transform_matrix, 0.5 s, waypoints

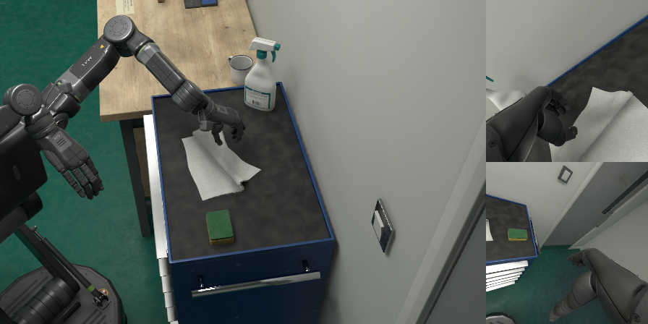R 364 58 316, 0 0 -100, 100 0 0, 96, tips 15 -12 123, 21 106 124, 4 106 125, -13 107 122, -28 104 102. L 440 540 79, 1 2 -100, -61 -79 -2, 34, tips 15 -22 125, 21 -71 126, 4 -71 125, -13 -72 121, -27 -73 109. Camera 1183 -472 1377, -38 55 -74, 82 57 1
right matrix: 0.000 1.000 0.002 0.364 1.000 0.000 -0.002 0.058 -0.002 0.002 -1.000 0.316; gripper: 0.096; thumb: 0.015 -0.012 0.123; index: 0.021 0.106 0.124; middle: 0.004 0.106 0.125; ring: -0.013 0.107 0.122; little: -0.028 0.104 0.102
left matrix: 0.792 -0.611 0.005 0.440 -0.611 -0.792 0.024 0.540 -0.010 -0.022 -1.000 0.079; gripper: 0.034; thumb: 0.015 -0.022 0.125; index: 0.021 -0.071 0.126; middle: 0.004 -0.071 0.125; ring: -0.013 -0.072 0.121; little: -0.027 -0.073 0.109

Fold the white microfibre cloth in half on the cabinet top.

right matrix: 0.001 1.000 -0.002 0.367 1.000 -0.001 -0.002 0.058 -0.002 -0.002 -1.000 0.315
left matrix: 0.791 -0.612 -0.001 0.525 -0.612 -0.791 0.006 0.535 -0.004 -0.005 -1.000 0.058; index: 0.021 -0.071 0.125; middle: 0.004 -0.072 0.125; little: -0.027 -0.074 0.109
